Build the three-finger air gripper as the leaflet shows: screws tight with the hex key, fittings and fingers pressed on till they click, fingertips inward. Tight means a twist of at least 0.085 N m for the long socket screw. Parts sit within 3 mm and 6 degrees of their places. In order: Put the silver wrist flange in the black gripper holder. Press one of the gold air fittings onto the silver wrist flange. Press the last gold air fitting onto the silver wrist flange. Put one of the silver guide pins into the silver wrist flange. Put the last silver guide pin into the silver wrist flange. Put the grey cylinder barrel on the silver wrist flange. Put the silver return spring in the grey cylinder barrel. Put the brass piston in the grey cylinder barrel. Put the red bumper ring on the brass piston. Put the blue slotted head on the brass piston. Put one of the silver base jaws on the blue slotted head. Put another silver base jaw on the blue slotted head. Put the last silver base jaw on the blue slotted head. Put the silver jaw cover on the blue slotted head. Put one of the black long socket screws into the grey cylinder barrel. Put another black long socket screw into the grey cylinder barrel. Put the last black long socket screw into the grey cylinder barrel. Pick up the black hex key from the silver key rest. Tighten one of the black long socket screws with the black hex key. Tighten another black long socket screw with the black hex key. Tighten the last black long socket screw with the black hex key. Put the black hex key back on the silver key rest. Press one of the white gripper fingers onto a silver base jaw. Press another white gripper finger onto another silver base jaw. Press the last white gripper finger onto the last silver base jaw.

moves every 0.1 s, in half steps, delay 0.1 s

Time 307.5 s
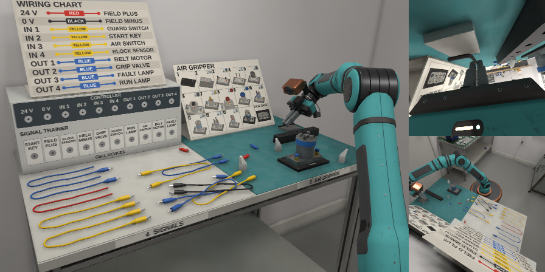C520 R584611589432562460551500414004

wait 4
R498498498
R496498498
hold
hold
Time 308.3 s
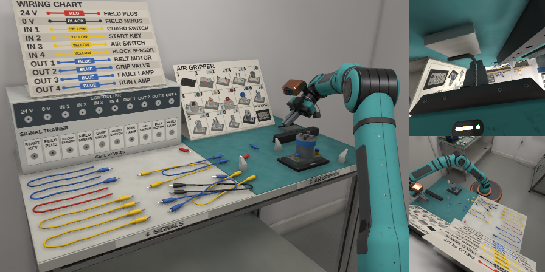C520 R584612589432562460551500414004

hold
R498500498496498498500
R498506498490498495500
R498510500486496493500
R498512500486496493500
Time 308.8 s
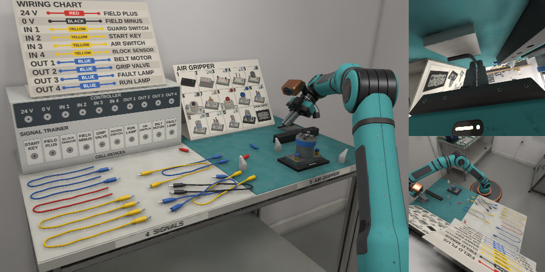C520 R584612589433562458552497414004

R498510498488498493500
R498506498494498496517
hold
R498500498500500500500
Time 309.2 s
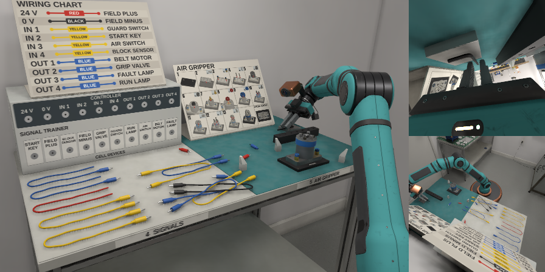C520 R584614590436561453553490415022

hold
hold
hold
R498478496
R496460492
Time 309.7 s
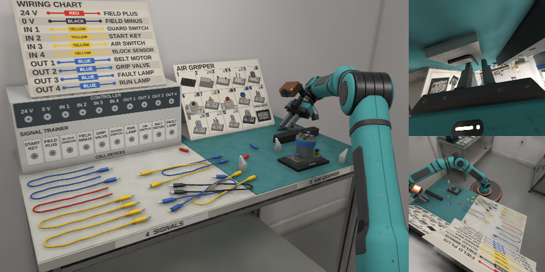C520 R584615590436561453552490415021

R488440467504502494500
R477436439509504486510
R466444414520512471500
R463460402530518454500
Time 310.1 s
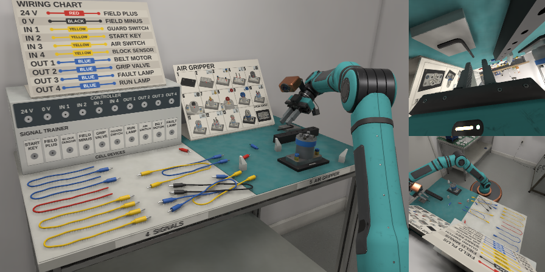C520 R582606584438565456551491414031

R463472394537522442500
R462478384539524436500
R462482374538524432500
R463484368538526422500
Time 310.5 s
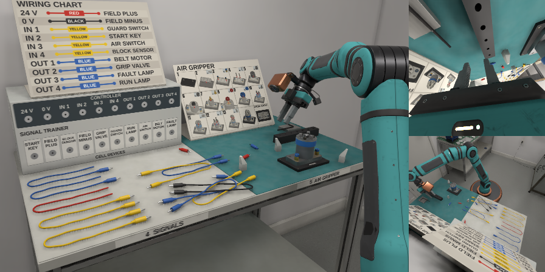C520 R576602567457587477538494408031

R465486370534526420500
R466494380527522435500
R471504400518514457500
R480516431
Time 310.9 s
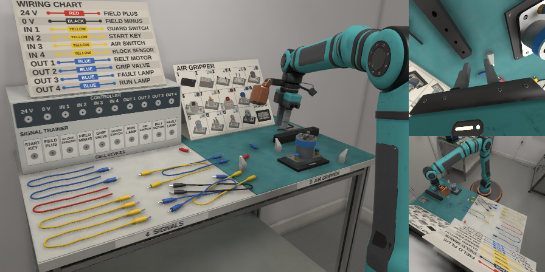C520 R570601546494600497523499403031

R488522461
R495518482
hold
hold
